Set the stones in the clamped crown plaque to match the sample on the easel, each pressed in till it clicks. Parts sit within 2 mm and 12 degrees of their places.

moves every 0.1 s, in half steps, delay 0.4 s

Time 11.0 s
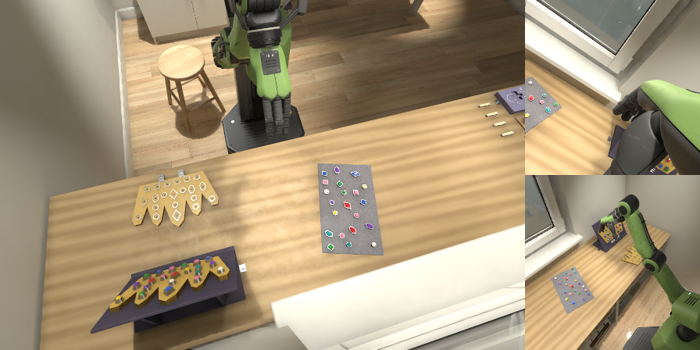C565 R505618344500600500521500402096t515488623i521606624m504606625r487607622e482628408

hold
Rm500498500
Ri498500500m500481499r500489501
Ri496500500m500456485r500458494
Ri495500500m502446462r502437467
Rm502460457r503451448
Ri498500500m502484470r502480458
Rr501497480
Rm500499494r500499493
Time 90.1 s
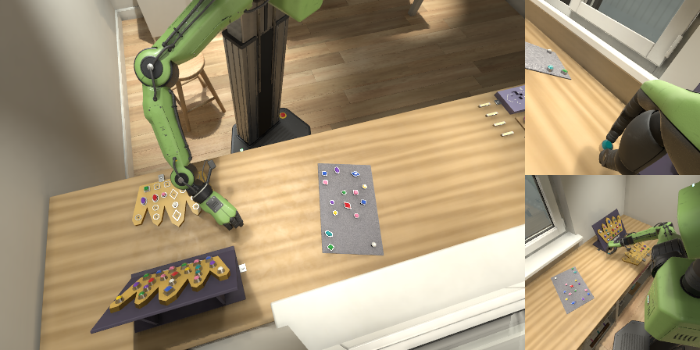C565 R474705304531594483568466435004t515534624i516560626m507544565r490542557e430622379

R435502530514494509500
R435502532514494509500
R434502535514494512500
R438504537514494512500
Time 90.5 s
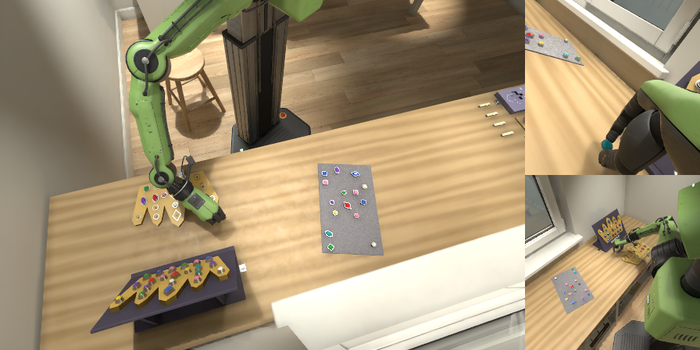C565 R459705310524597494574477437004t516534624i516560626m507544567r490541559e429616378

R443504537513494511500
R449504535510496510500
R459504529509496509500
R473504524507498507500
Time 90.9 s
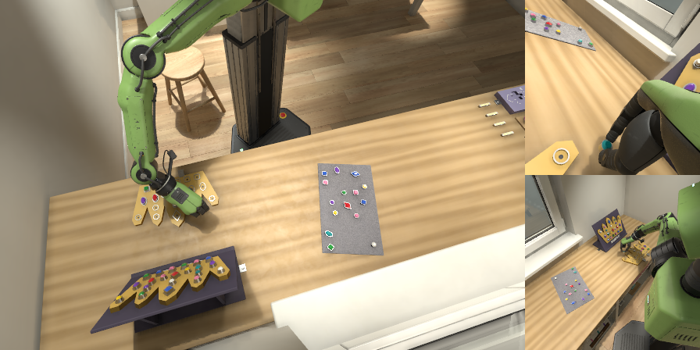C565 R444706318516599506578491439004t516534624i516560626m507544567r490541559e428612377

R488504514
hold
hold
hold
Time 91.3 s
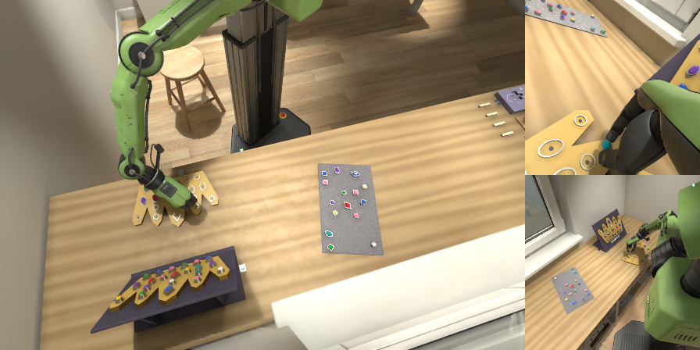C565 R436707324510599512580499440004t516534624i516560626m507544567r490541559e427610378

R505510506500500503500
R511520512498500504500
R510524510495502504500
R505520506495504504500
R501516502495504504500
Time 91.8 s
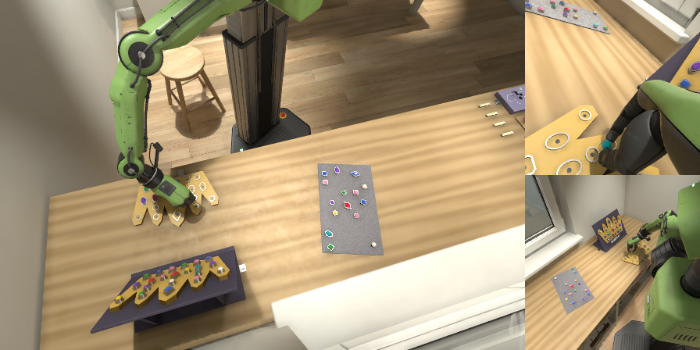C565 R436708325510599512580499440004t516534624i516560626m507544567r490541559e427610378

R501512502495502504500
R501510502
R501508502497502502500
R500506500497502502500
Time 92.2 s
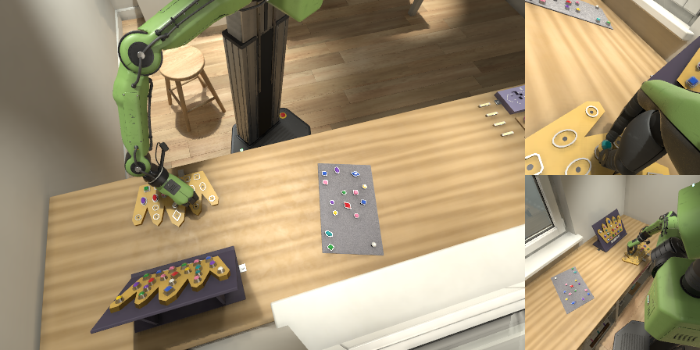C565 R437713326507599509579500438004t516534624i516560626m507544567r490541559e426611380

R500506500t500505499i500495498m500500501r500500501
R500504500498500501500
Rt500506498i500494498
Rt501508498i501494498m500500499r500501499
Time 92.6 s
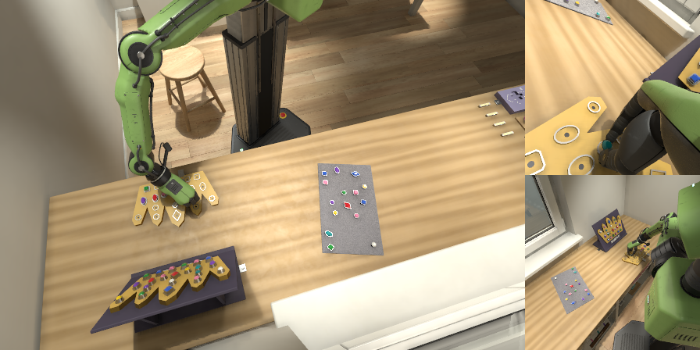C565 R437714326506600506578500437004t516533624i516560626m507544567r490541559e425612381

Ri501493498m500500498r500501498
R500500500t501506499i501494499
R500490500505498496500t500502500i500498500m500500501r500499500
R500480497507496493500t500499500i500501500r500499502
R513470488510498490500t500498499i500502499
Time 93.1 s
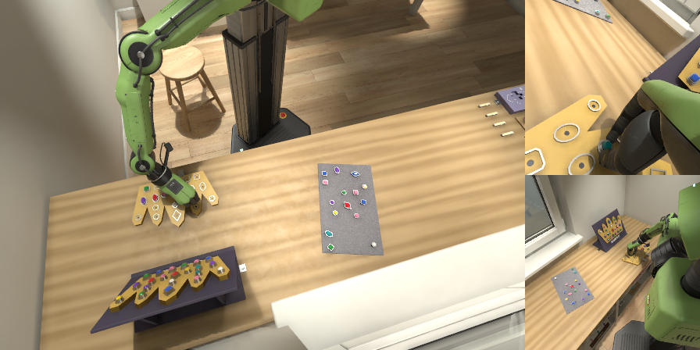C565 R437715326505600505578499437004t516533624i516560625m507544567r490542559e425613381

R529466479509502489500t500495500i500505500m500500502r500500502
R549470472508504487500m500499503r500499503
R565478470505508486500t500495500i500505500m499499504r500499504
R573486472502510486500t499496500i499505500m499499503r500499504
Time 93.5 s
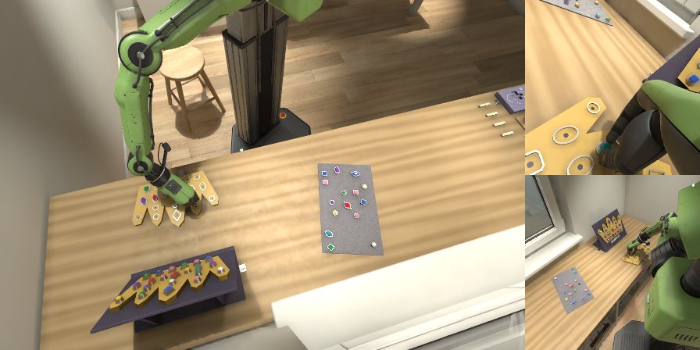C565 R438711325509599510579499438005t515533624i516560625m507544567r490541560e426611379

R576490475499510486500r500500503
R576494482498510487500t500498500m500500502
R577498487498510487500
R577500491498512487500m500501502
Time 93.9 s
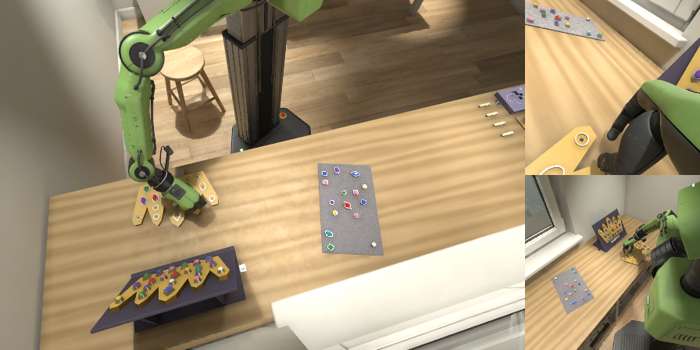C565 R449706320518598513576495435012t515528624i516565625m506543571r490540563e428610376

R578502495496512488500
R577506501495514489500
R577506504495514489500
R576506506495516489500
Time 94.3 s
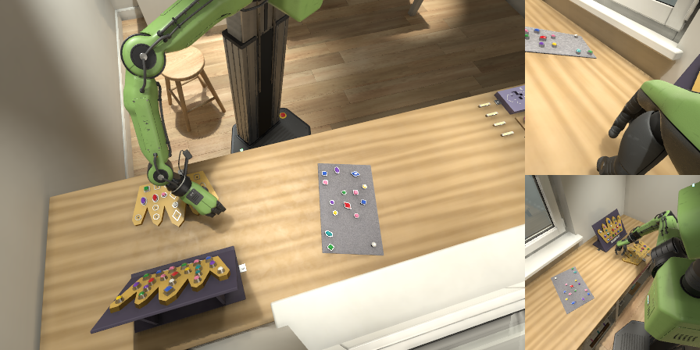C565 R466705316528595510570487430015t515525624i515568625m506543573r490540566e429612376

R576504509495516489500
R577502511495516489500
R577502511493516487500
R579500514493518487500
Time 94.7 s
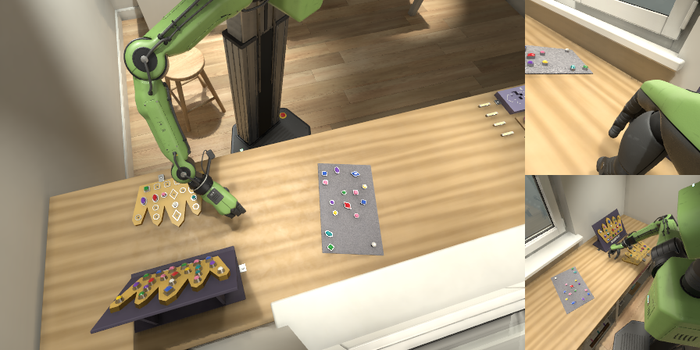C565 R484706316537593503560479423016t515525624i515568625m506544574r490540566e428618379

R585500518495520489500
R592500522496522491500
R599500524497524490500
R603500527499524491500
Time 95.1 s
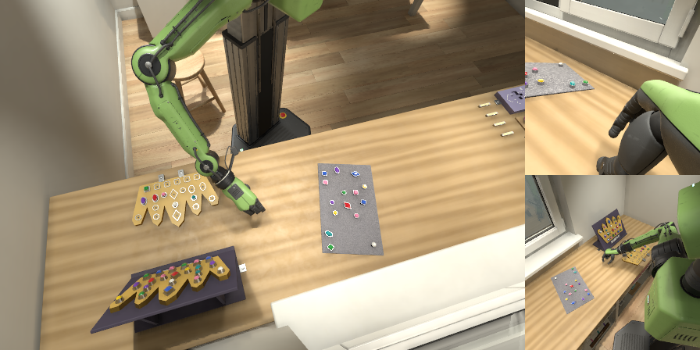C565 R501707318545589495548471417016t515525624i515568625m506544574r490540566e429629385

R606500527501524494500
R606500524505522496500
R607498521508518497500
R605502518512516499500
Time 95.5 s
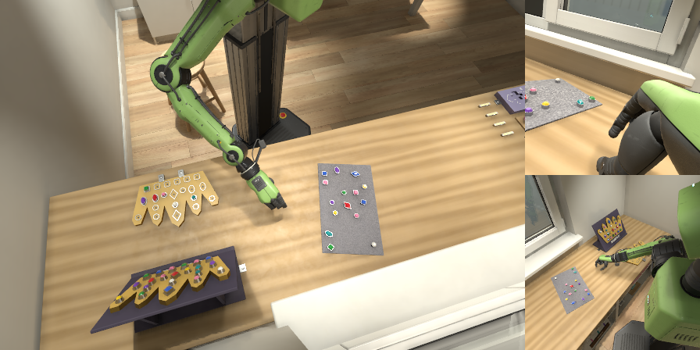C565 R522707323549586484531466411016t515525624i515568625m506544574r490540566e438648396

R605506515517512503500
R605508513521510505500
R606508510524506505500
R596506510525504507500
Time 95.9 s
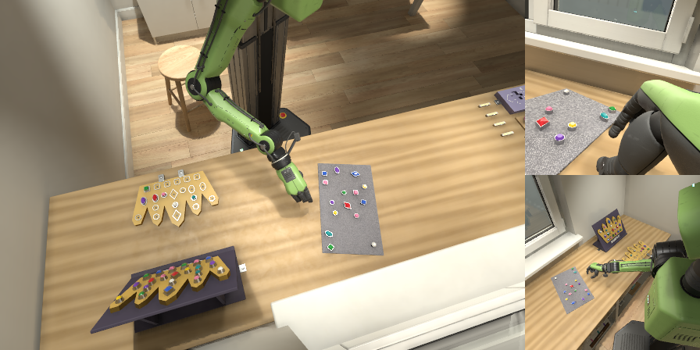C565 R544707327548586482517471406016t515525624i515568625m506544574r490540566e460667406

R584506511524500510500
R563504509520500508500
R542504507514500505500
R520502503507500503500
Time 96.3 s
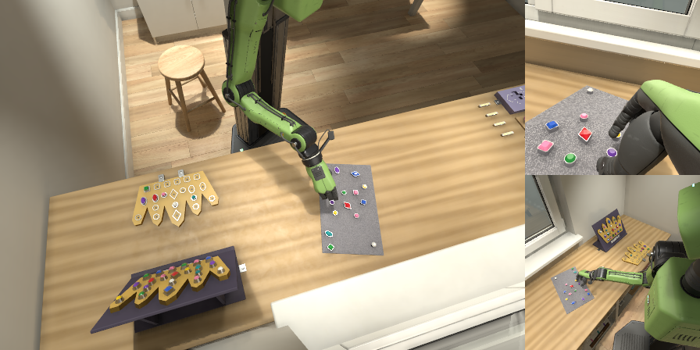C565 R564708329545589492513485402016t515525624i515568625m506544574r490540566e487675407

hold
R500500500
hold
R503504500
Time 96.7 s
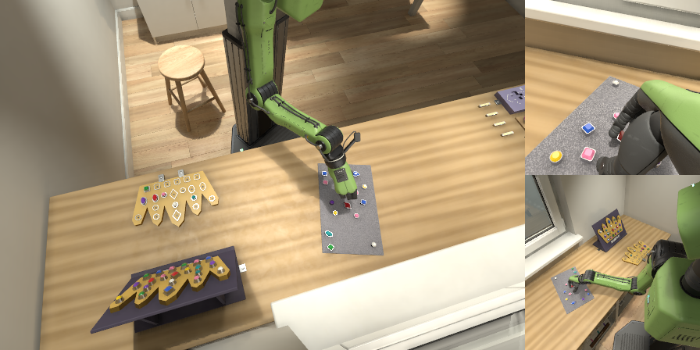C565 R575710331541591504513499401016t515525624i515568625m506544574r490540566e499674405

R517514503502498499500
R528526504502498496500
R522530504
R508526501500500497500
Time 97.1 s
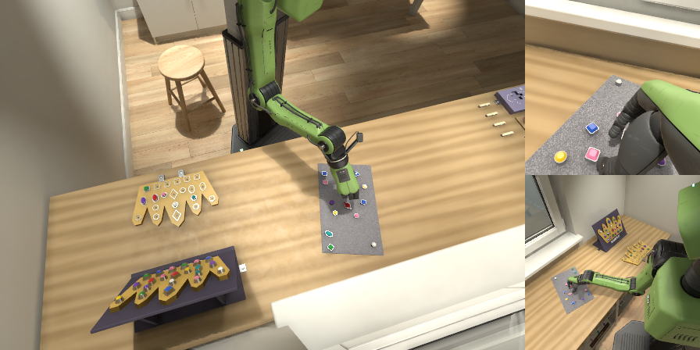C565 R576710331541591504513499401016t515525624i515568625m506544574r490540566e499674405

R500518500t500504499i500496499m500500499
R498512501t500502500i500498500m500500501
Rt500503500i500497500m500500499
Rt500506499i501494499m500500497r500500497
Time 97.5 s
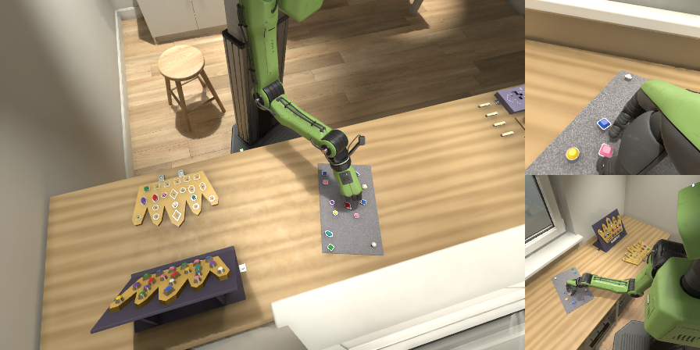C565 R580716332543590506514500401016t515525624i515568625m506544574r490540566e502674406

hold
Rt500507498i501493498m500500497r500500497
R501500502t500504499i500496499m500500497r500500497
R501500502m500500497
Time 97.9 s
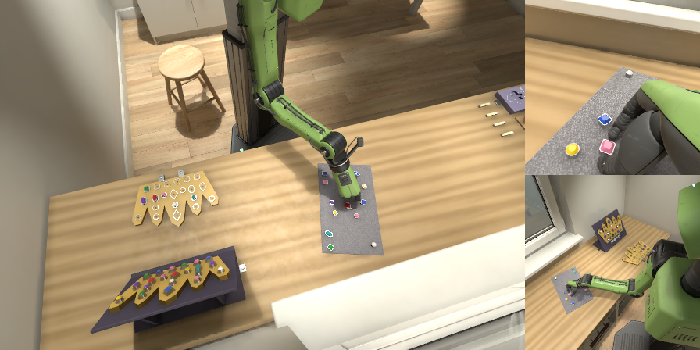C565 R580717332543590506514500401010t515529624i515564625m506544573r490540565e502674406

Rt501504499m500500497r500500497
Rt501505499i501496499m500500497r500501497
Ri501495499m500500497
Rm500500497r500501498
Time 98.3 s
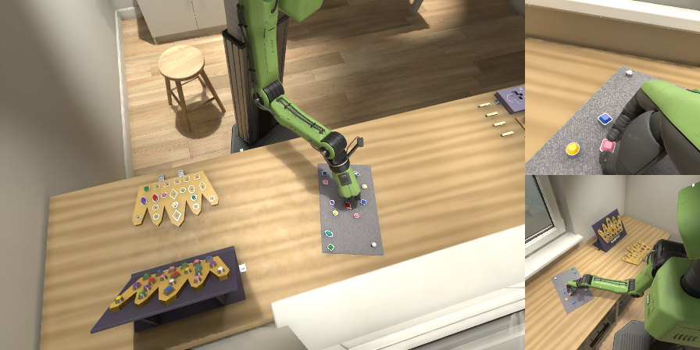C565 R580717332543590506514500401005t515532623i516561624m506544568r490540561e502674406

Rt500505499i500494499r500501498
Rt500506499m500501498
Ri501493498r500501499
R500498500t501507499
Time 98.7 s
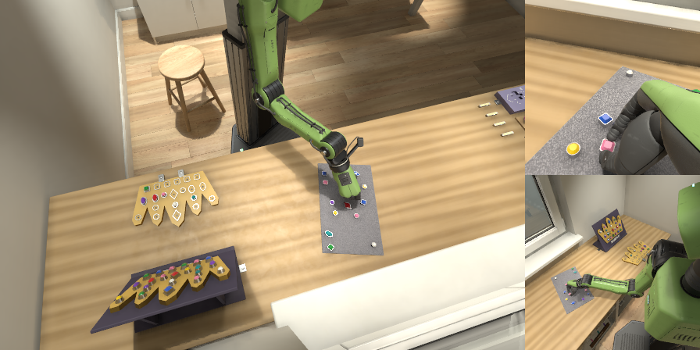C565 R580717332543590506514500401005t515533623i516561624m507544565r490541558e502674406

R500486500
R497472500497500500500t501508498i501493498
R479464498491502494500
R455466496482502488500
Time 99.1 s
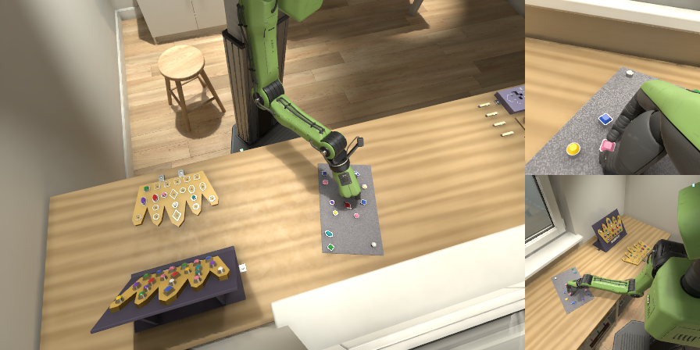C565 R580717332543590506514500401005t515533624i516560624m507545563r490543556e502674406

R429474494478502486500
R412480495476502488500
R405488495479500488500
R405496495482498488500
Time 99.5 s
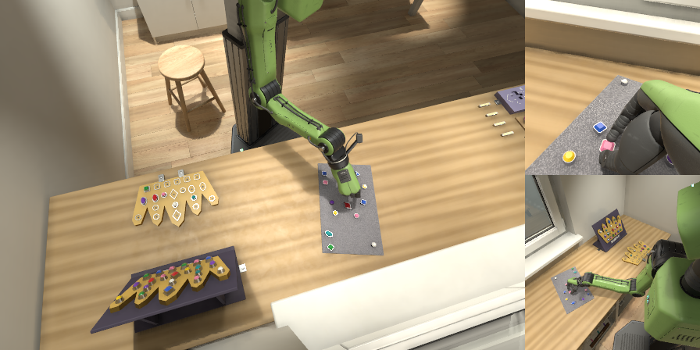C565 R575710331546589500513493401004t515533624i516560625m507545563r490543556e496675408

R404500490484496492500
R403500486488494494500
R404498480491492494500
R409498477494490495500
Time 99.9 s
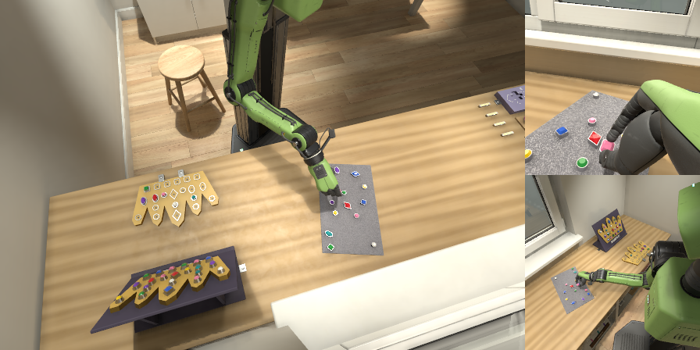C565 R556707330554583486512476404004t515533624i516560625m507545563r490543556e472672410

R411498473496488495500
R411498473499486498500
R410500471502484499500
R408504472503486500500
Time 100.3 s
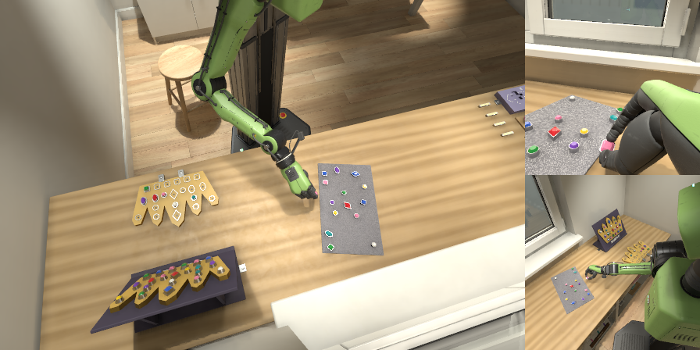C565 R534706326559579484517469407004t515533624i516560624m507545563r490543556e449660404

R410504474507486503500
R410502478507486503500
R415502482507488503500
R421502486508490504500
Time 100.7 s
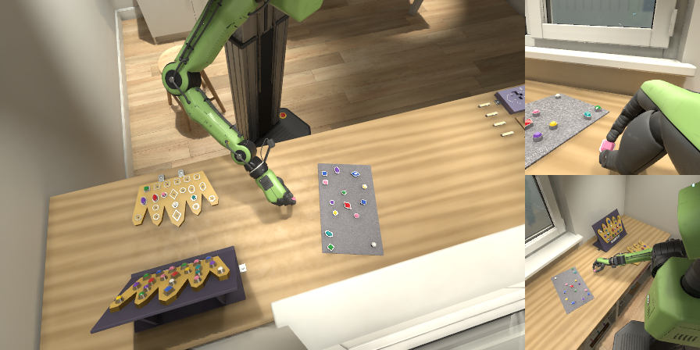C565 R517706321560579491526470408004t515533624i516560624m507545563r490543556e435644394

R425500488508492504500
R424500491507492503500
R425500492507494503500
R426496494507494503500t500503499i500497499m500500501
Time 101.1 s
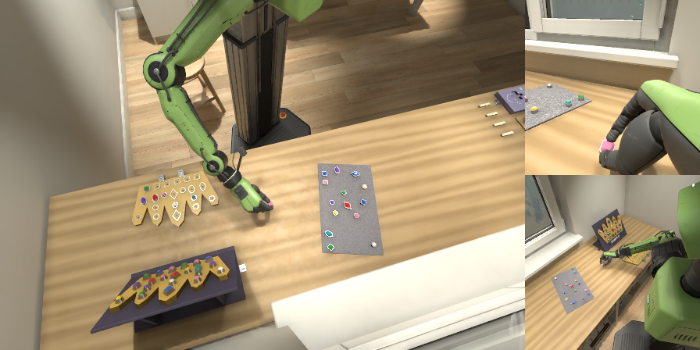C565 R499707317559581501535475410004t515533624i516560624m507545563r490543556e430631387

R426496497508496504500i500498500m500500502r500499502
R426496497508496504500m500499503r500499503
R426496500506498505500m500499503
R424494503505498504500m500500503r500500502
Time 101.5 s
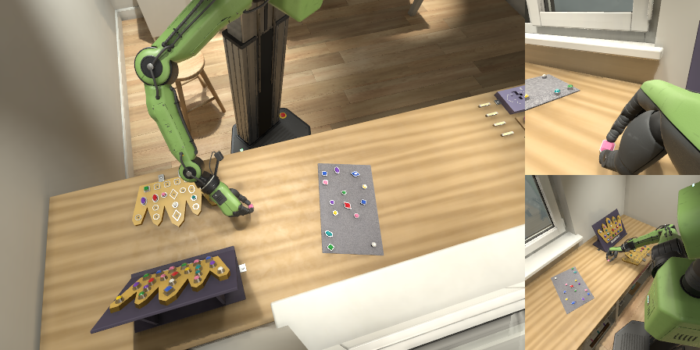C565 R483707316557581508540481411004t515533624i516560624m507545563r490543556e429625384

R424496511505500504500
R425498512505500504500
R425500515505500506500t500502500i501496499
R424500518505502506500
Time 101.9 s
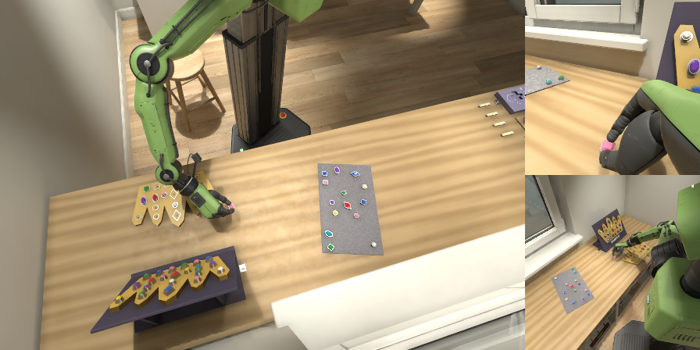C565 R464706316555583514543487411004t515533623i515562625m507544567r490542559e428622382

R425502522505504506500
R426502524504504505500t500504499
R427500526502504506500
R426498527503504508500
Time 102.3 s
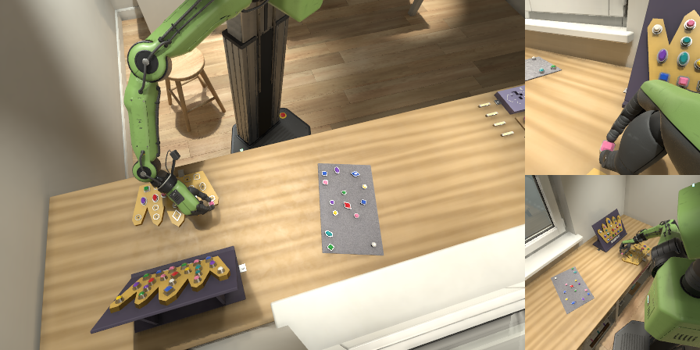C565 R450706319552584516542491410005t515533624i516561625m507544567r490542560e427621383

R425500530503506508500
R426502534503508508500t501503499
R428502537503508508500
R431502538501508509500
